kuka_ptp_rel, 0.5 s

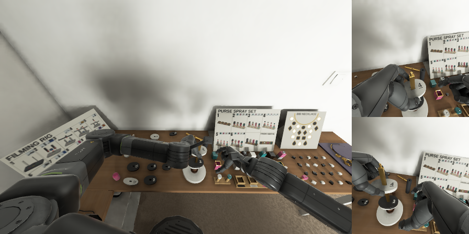R joints 38 53 -61 129 32 -60 80, 390 -98 973, -1 47 -89, 100 2 0, 56, tips 15 -2 125, 15 95 125, 6 43 74, -10 40 66, -21 39 60. L joints 57 30 -82 126 16 -89 123, 410 2 997, 21 -48 -85, -92 -40 0, 32, tips 16 -14 124, 14 -77 125, 6 -45 63, -10 -43 56, -22 -42 51. Torso joints 394. Base. Head 15 42. Camera 72 21 1494, 72 20 -66, 26 -97 0

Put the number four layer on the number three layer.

R: PTP_REL {A1 -0.11, A2 -0.02, A3 -0.05, A4 -0.07, A5 -0.14, A6 0.10, A7 0.01}
R: GRIP(56.4)
L: PTP_REL {A1 -7.71, A2 -0.25, A3 -6.12, A4 -9.80, A5 -11.33, A6 10.61, A7 3.91}
L: GRIP(16.5)
SET_torso({t1 0.9})
